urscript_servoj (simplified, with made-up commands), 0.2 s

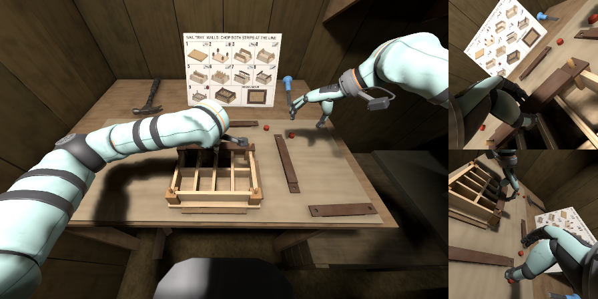R joints 77 81 -55 103 132 -73 -2, 509 -236 166, 0 0 -100, 50 87 0, 61, tips 13 4 105, 18 76 105, 4 79 105. L joints 76 34 -55 117 89 -132 131, 478 27 92, 3 0 -100, -100 -1 -3, 28, tips 13 -14 105, 18 -55 106, 3 -55 105. Torso joints 224. Base. Head 1 42. Camera 154 -1 462, 63 1 -77, 1 -100 0
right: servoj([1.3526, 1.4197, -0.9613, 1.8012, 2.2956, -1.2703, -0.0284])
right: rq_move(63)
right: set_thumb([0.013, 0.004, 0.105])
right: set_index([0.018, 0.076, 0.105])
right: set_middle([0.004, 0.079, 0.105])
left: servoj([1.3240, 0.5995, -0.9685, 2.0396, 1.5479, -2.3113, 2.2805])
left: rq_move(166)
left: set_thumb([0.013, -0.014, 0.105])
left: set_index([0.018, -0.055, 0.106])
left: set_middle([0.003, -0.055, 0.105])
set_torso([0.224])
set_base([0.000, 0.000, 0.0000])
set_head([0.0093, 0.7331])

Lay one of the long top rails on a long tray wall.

right: servoj([1.2730, 1.3882, -0.9439, 1.8080, 2.3242, -1.2641, -0.1877])
right: rq_move(100)
right: set_thumb([0.013, 0.010, 0.105])
right: set_index([0.018, 0.071, 0.105])
right: set_middle([0.004, 0.069, 0.105])
left: servoj([1.3362, 0.6033, -0.9663, 2.0407, 1.5645, -2.3168, 2.2868])
left: rq_move(155)
left: set_thumb([0.013, -0.013, 0.105])
left: set_index([0.018, -0.056, 0.106])
left: set_middle([0.003, -0.058, 0.105])
set_base([0.000, 0.000, 0.0001])
set_head([0.0106, 0.7327])
